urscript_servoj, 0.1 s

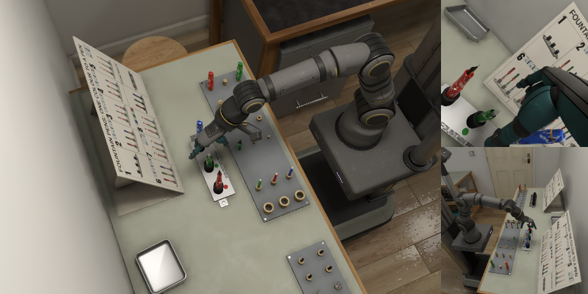R joints 20 13 17 89 -1 42 -5, 564 -25 984, 0 0 -100, 100 1 0, 61, tips 13 -11 103, 13 89 104, 5 37 63. Torso joints 431. Base. Camera 776 476 2148, -19 -39 -90, -92 38 3
servoj([0.3554, 0.2243, 0.3023, 1.5556, -0.0188, 0.7283, -0.0814])
rq_move(62)
set_thumb([0.013, -0.011, 0.103])
set_index([0.013, 0.089, 0.104])
set_middle([0.005, 0.037, 0.063])
set_torso([0.431])
set_base([0.000, 0.000, 0.0000])

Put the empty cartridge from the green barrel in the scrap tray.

servoj([0.3546, 0.2233, 0.3024, 1.5575, -0.0195, 0.7273, -0.0801])
rq_move(89)
set_thumb([0.013, -0.001, 0.104])
set_index([0.013, 0.086, 0.105])
set_base([0.000, 0.000, 0.0001])
